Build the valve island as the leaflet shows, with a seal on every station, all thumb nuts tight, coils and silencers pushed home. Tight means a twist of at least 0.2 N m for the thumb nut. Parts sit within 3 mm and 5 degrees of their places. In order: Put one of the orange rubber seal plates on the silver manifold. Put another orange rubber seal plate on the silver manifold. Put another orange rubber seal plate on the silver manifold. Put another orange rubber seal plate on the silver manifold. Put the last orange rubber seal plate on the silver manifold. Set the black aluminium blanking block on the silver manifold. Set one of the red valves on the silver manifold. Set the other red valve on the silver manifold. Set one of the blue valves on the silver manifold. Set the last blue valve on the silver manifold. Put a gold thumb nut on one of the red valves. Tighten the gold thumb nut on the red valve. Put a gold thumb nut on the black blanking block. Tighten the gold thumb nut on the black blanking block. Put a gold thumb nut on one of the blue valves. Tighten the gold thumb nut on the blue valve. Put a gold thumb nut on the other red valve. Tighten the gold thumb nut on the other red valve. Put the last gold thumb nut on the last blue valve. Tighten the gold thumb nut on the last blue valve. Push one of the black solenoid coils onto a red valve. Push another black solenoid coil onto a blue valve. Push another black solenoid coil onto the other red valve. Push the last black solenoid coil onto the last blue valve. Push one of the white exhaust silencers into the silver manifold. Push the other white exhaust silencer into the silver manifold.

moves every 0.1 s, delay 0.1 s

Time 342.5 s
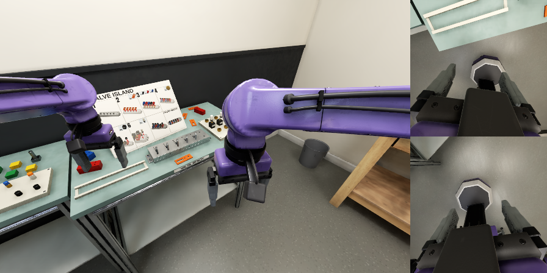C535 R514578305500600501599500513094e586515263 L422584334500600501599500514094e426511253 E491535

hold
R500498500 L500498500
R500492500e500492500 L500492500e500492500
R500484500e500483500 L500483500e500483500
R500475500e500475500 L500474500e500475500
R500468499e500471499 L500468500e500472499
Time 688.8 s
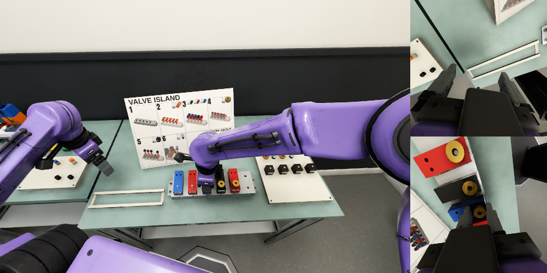C549 R499633310500600499488499401031e549523273 L406616322500600501583501444091e368593254 E514549

R500500499500480500500
R501500499500464500500e516509510
R501500500500448500500
R501501500500438500500e527519517
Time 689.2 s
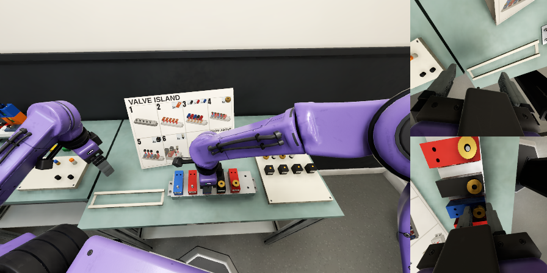C549 R499633310501600499520499402031e553526276 L406616322500600501583501444091e368593254 E514549

R500501500500432500500
R500500500500430500500e528525517
R500500500500430500500
R500500500500430500500e526527515
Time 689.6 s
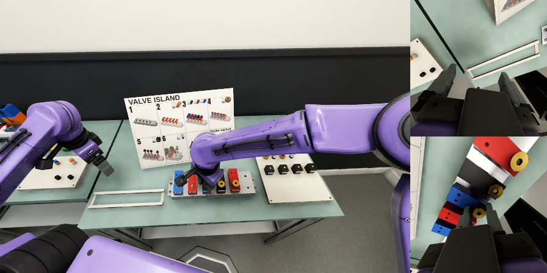C549 R499633311501600500583499444031e561533281 L406616322500600501583501444091e368593254 E514549

R501500500500430500500
R501500500500429500500e523529512
R501500500500429500500
R500500500500430500500e519530510
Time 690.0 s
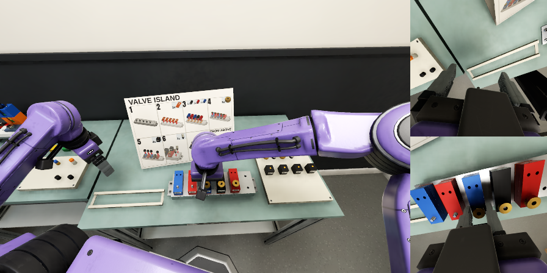C549 R498633312501600500600499509031e567539284 L406616322500600501583501444091e368593254 E514549

R500500500500430500500
R499500500500430500500e515530508
R500500500500429500500
R500500500500429500500e512530506
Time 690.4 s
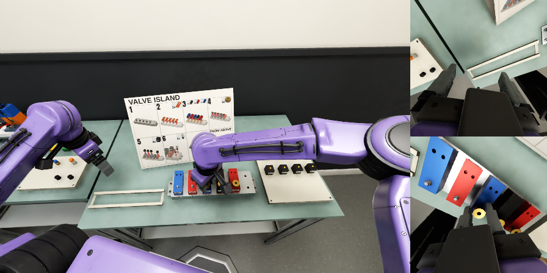C549 R497633312500600501556499583031e574551288 L406616322500600501583501444091e368593254 E514549

R500500500500429500500
R500500500500430500500e510529504
R500500500500430500500
R500500500500430500500e508529503
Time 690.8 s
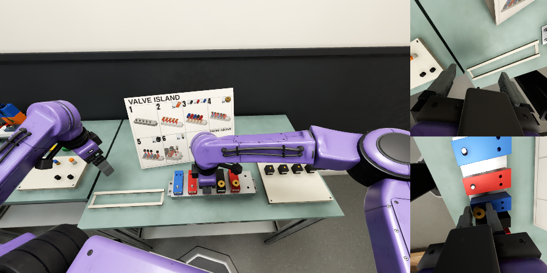C549 R497633311499600500490500599031e576558289 L406616322500600501583501444091e368592254 E514549

R500501500500429500500
R500501501500429500500e505529501
R500501500500430500500
R500500500500430501500e504528500
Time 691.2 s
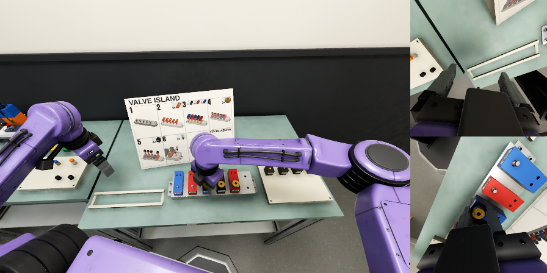C549 R497633310499600499416500555031e578568290 L406616322500600501583501444091e368592255 E514549

R500499500500429501500
R501500500500429500500e502527499
R501500500501429500500
R500500500501430500500e499527498
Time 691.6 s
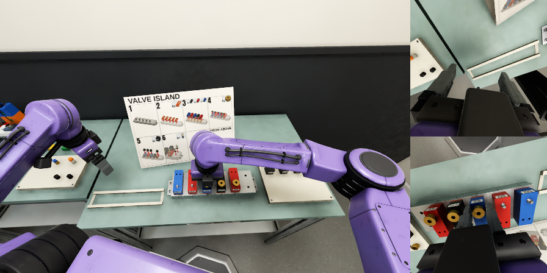C549 R497632310499600499401499489031e579574290 L406615322500600501583501444091e368592255 E514549

R500501500500430500500
R500501500500429500500e498527497
R500500499500429500500
R500500499500429500500e496527496
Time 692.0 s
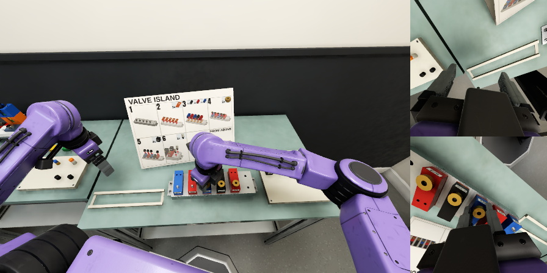C549 R498633310500600499446499416031e579585289 L406616322500600501583501444091e368592254 E514549

R500500499500430500500
R500501500500436500500e495525495
R501500500500446500500
R501500500500461500500
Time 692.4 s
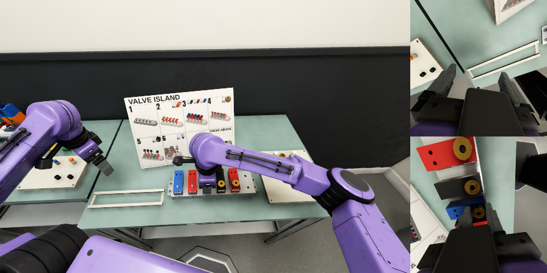C549 R499633310501600499515499401031e577593287 L406616322500600501583501444091e368592254 E514549

hold
R500500500500490500500
hold
hold
